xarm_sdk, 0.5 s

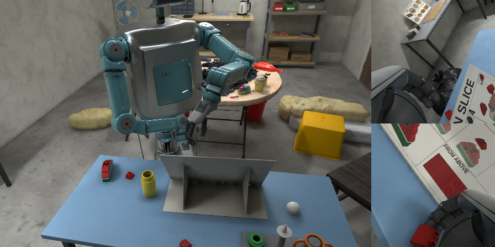R 284 -44 14, -1 0 -100, 92 -40 -1, 26, tips 15 26 124, 24 68 125, 6 67 125. L 479 -133 336, -1 0 -100, -25 97 0, 48, tips 15 -15 124, 24 -78 126, 6 -78 125. Base. Camera 1100 -588 859, -72 47 -52, 56 82 -3
right.set_servo_cartesian([283.6, -43.8, 14.2, -179.6, -0.1, 66.4])
right.set_gripper_position(232)
right.move_thumb(15.3, 26.3, 123.8)
right.move_index(23.9, 67.6, 124.8)
right.move_middle(6.1, 67.3, 124.7)
left.set_servo_cartesian([479.4, -133.4, 336.0, 179.8, -0.3, -165.4])
left.set_gripper_position(423)
left.move_thumb(15.3, -15.4, 123.8)
left.move_index(23.7, -78.3, 125.7)
left.move_middle(6.4, -78.2, 125.1)
base.move(0.0, 0.0, 0.0)

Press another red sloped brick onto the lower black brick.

right.set_servo_cartesian([283.5, -48.6, 31.9, -179.6, -0.1, 66.9])
right.set_gripper_position(99)
right.move_thumb(16.5, 46.0, 117.9)
right.move_index(22.8, 57.1, 122.2)
right.move_middle(5.7, 56.8, 121.1)
left.set_gripper_position(425)
left.move_index(24.1, -78.0, 125.7)
left.move_middle(6.4, -77.4, 125.0)
